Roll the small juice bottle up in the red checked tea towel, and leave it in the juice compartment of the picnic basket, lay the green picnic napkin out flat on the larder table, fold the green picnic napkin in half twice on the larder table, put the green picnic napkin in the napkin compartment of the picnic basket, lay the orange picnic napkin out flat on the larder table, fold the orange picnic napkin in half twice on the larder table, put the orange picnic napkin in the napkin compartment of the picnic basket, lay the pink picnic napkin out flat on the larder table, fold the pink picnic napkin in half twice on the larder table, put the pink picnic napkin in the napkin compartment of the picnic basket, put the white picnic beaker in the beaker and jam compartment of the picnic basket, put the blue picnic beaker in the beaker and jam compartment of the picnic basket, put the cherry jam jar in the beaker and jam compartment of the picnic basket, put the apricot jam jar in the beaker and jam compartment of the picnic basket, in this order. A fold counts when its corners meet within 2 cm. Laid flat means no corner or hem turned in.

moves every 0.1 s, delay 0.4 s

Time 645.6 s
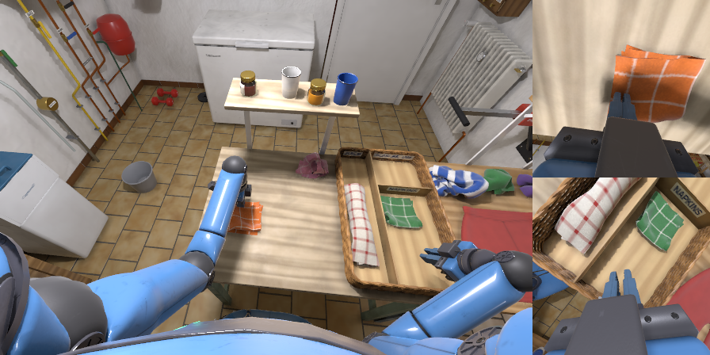C553 R619672307490591541573479565012e562652247 L477700367500600499489499401004e456645290 E506554

L497494500
L496493499
L496493500
L494494501
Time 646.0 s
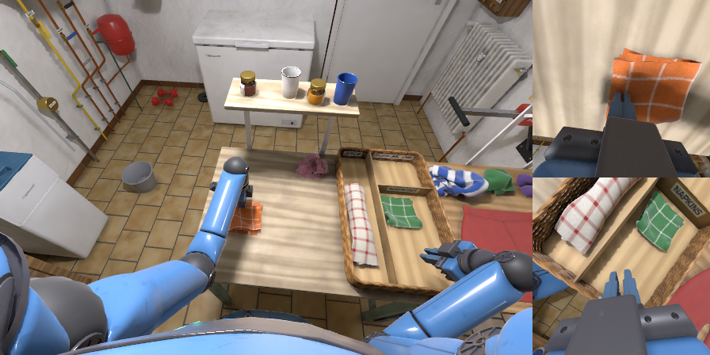C553 R619672307490591541573479565012e562652247 L477700367500600499489499401004e457645289 E506554

L492496501
L491498502
L491499502
L491500502501499500500
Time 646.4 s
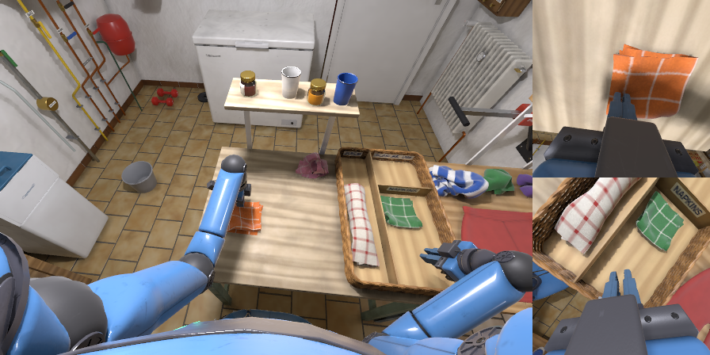C553 R619672307490591541573479565012e562652247 L476697367500600500489500401004e456645289 E506554

L492501502
L495504501500500500500
L498508500
L500509500
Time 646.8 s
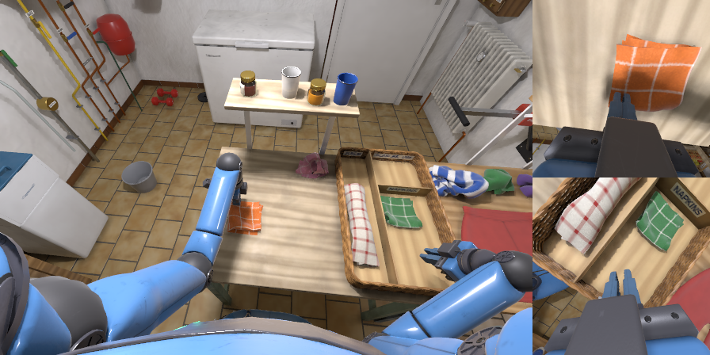C553 R619672307490591541573479565012e562652247 L472696367500600499489499401004e455645290 E506554

L501508499
L503505497
L506505495
L506504495
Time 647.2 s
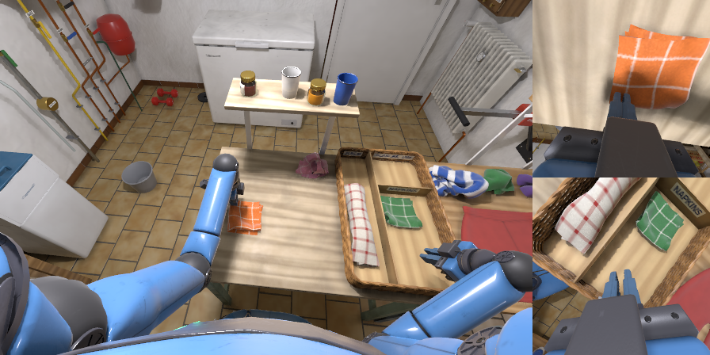C553 R619672307490591541573479565012e562652247 L470698368500600500490500401004e454645290 E506554

L505501497
L503500498
hold
hold
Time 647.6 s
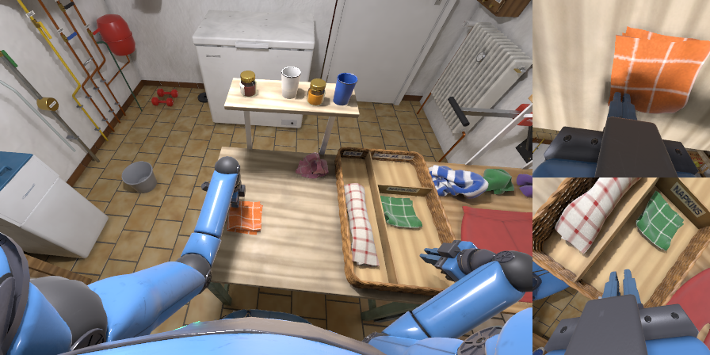C553 R619672308490591541573479565012e562652247 L471700367500600500490500401004e454646289 E506554

hold
hold
L500495499
L501490499
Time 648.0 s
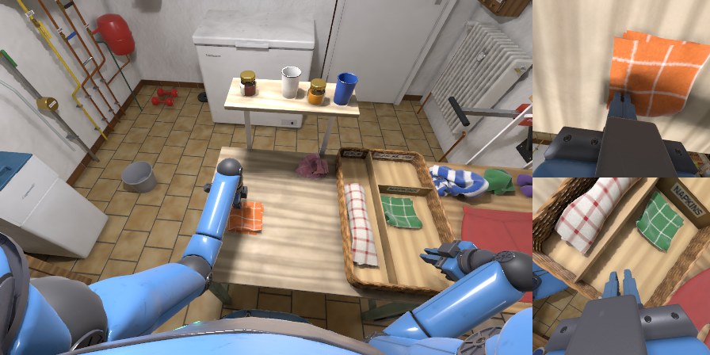C553 R619672307490591541573479565012e562652247 L473701366500600500490500401004e455646288 E506554

L501487500
L501487500
L502489497
L505492494
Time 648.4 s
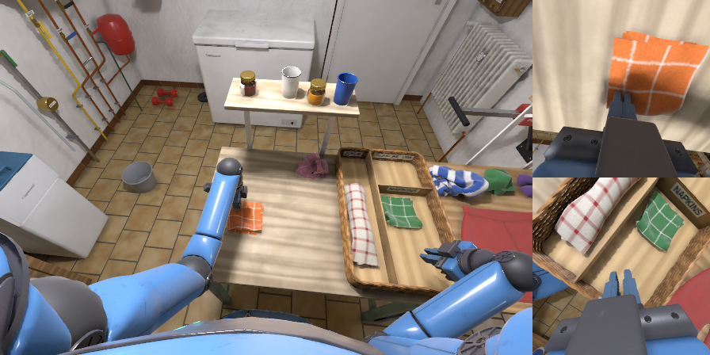C553 R619672307490591541573479565012e562652247 L473699366500600500490500401004e455646288 E506554

L507494491
L509495490
L509496489
L509497488
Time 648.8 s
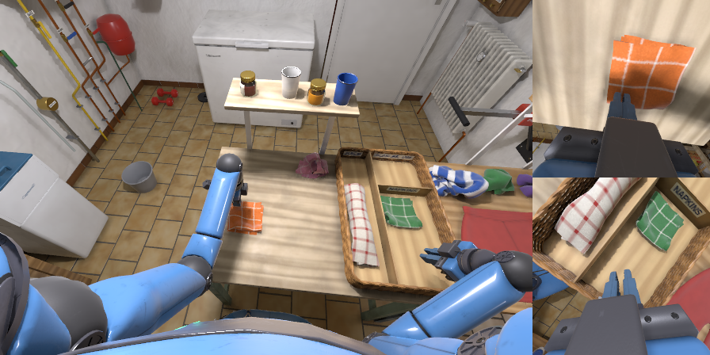C553 R619672307490591541573479565012e562652247 L474694365500600500490500401004e455646288 E506554

L509497488
L509497489
L509497488
L509497487
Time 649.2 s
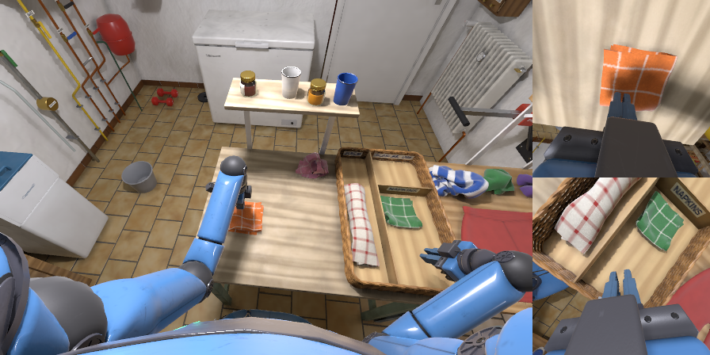C553 R619672307490591541573479565012e562652247 L477692360500600500490500401004e456647285 E506554

L509496488
L508497489
L508500490
L509502490
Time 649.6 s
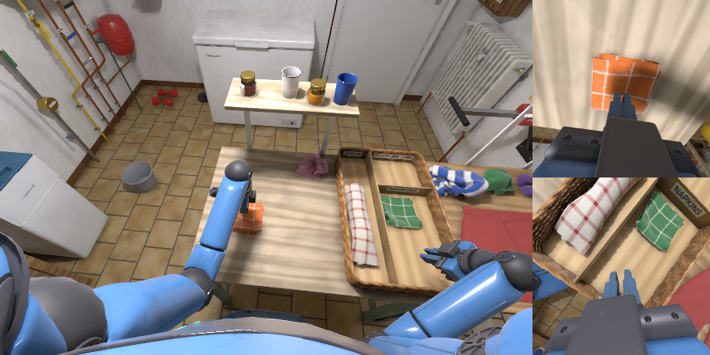C553 R619672307490591541573479565012e562652247 L481691355500600500490500401004e456648281 E506554

L509503489
L509503488
L509503488
L509503490
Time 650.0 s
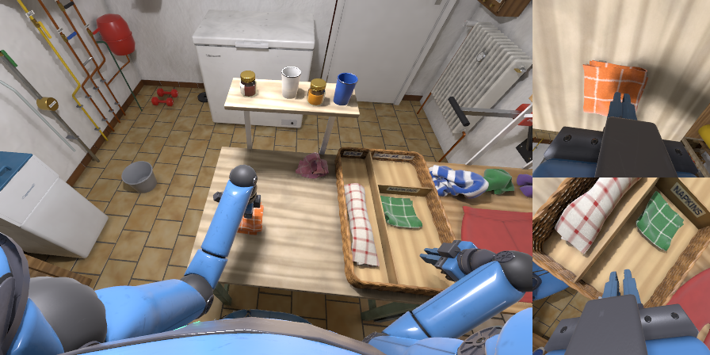C553 R619672307490591541573479565012e562652247 L485690350500600500490500401004e456649278 E506554

L506506493
L502510496
L500513498
L500514499
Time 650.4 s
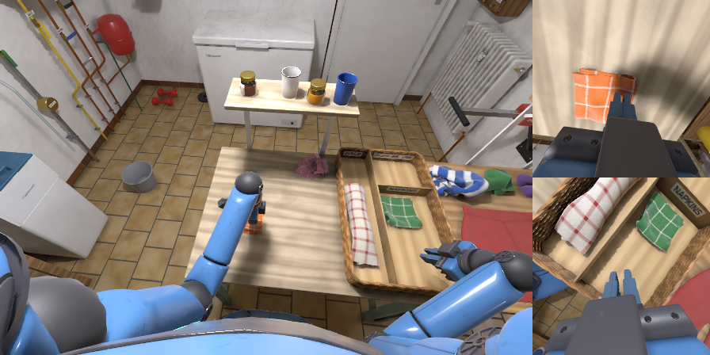C553 R619672307490591541573479565012e562652247 L490692345500600500490500401004e456650274 E506554

L500511498
L500507496
L500504493
L500501491
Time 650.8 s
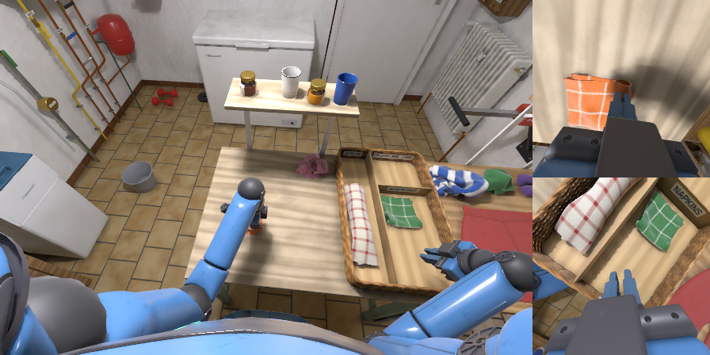C553 R619672307490591541573479565012e562652247 L490696343500600500490500401004e456650272 E506554

L499500494
hold
L500500500
hold
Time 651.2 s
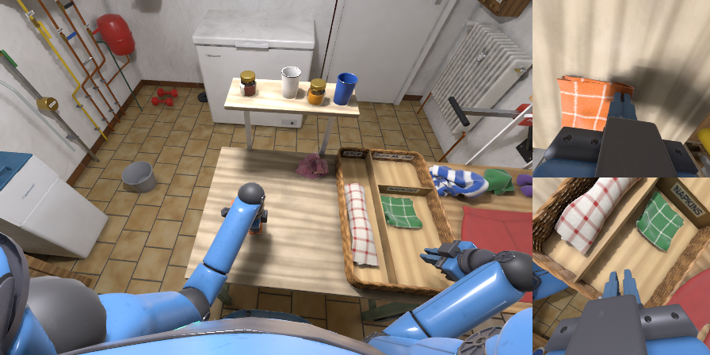C553 R619672307490591541573479565012e562652247 L490699341500600500490500401004e455651270 E506554

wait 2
L500499500
L500498500
L500495500
L500492500
L498487501
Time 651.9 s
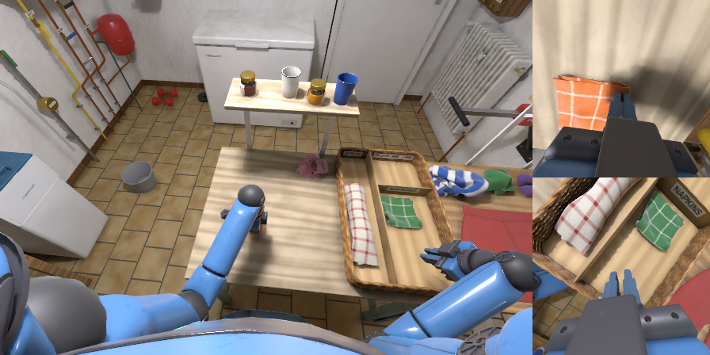C553 R619672307490591541573479565012e562652247 L490699340500600500490500401004e454651269 E506554

L496484503501500500500
L492486507502500500500
L488489510502501500500
L485492513503500500500
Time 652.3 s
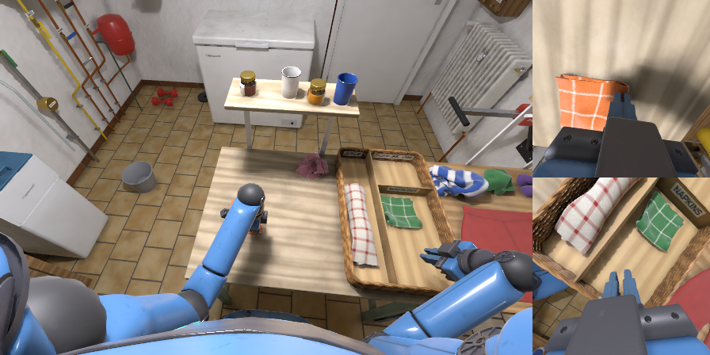C553 R619672307490591541573479565012e562652247 L490697340500600500490500401004e455651269 E506554

L483494515504500499500
L482496516504500499500
L482496516504500500500
L483496516504500500500
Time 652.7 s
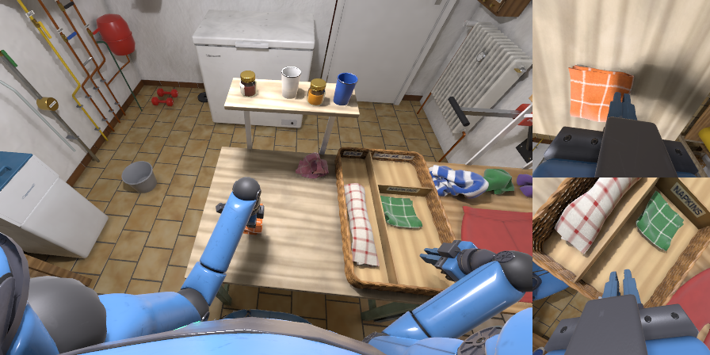C553 R619672307490591541573479565012e562652247 L486691344501600503489503401004e454651271 E506554

L483496516504500500500
L486497512504500500500
L491498508
L495499504
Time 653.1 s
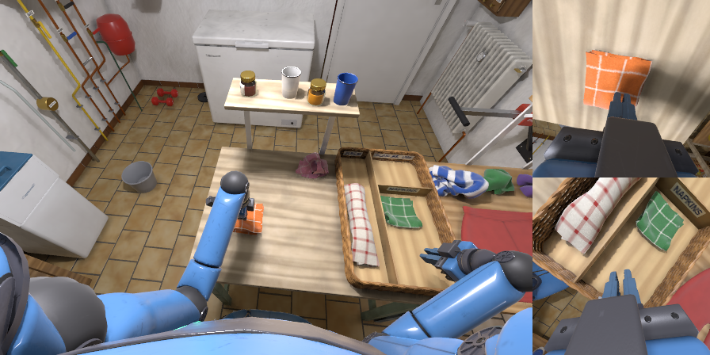C553 R619672307490591541573479565012e562652247 L479689350502600508489508401004e453651272 E506554

L498499501
L500499500
hold
hold
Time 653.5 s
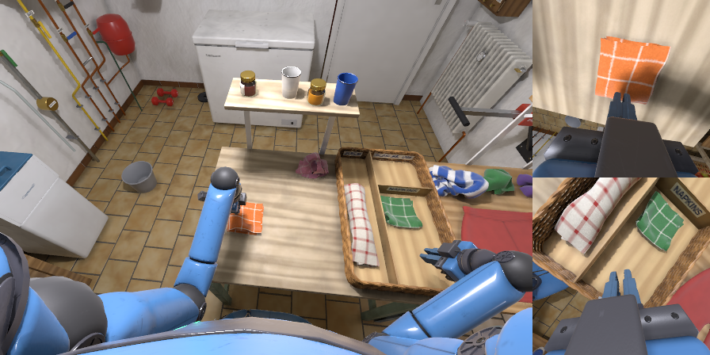C553 R619672307490591541573479565012e562652247 L473688356502599513489513401004e452651273 E506554

hold
L504500497
L507501493498500500500
L510501491497500500500
L511501491497500501500
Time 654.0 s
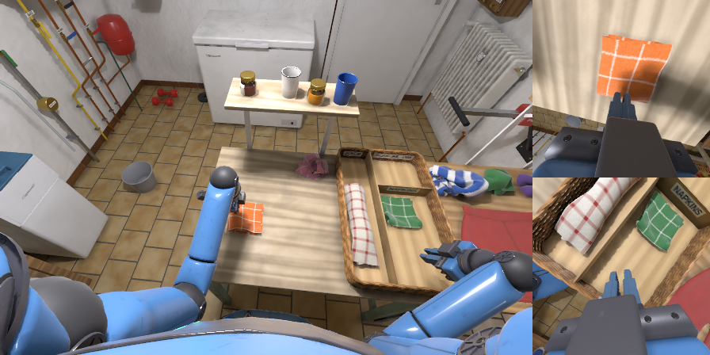C553 R619672307490591541573479565012e562652247 L473688356502599513489513401004e452651273 E506554

L511502490497500501500
L512502490497500500500
L513502489496500500500
L513502489496500500500
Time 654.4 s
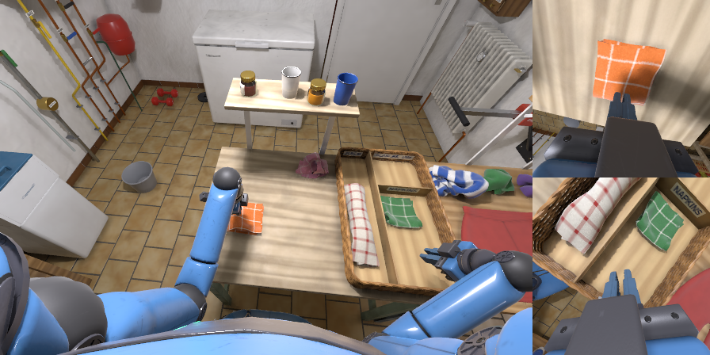C553 R619672307490591541573479565012e562652247 L476688353502599510489511401004e453651273 E506554

L512502490497500500500
L512502490497500500500
L511502490497500500500
L510502491498500500500
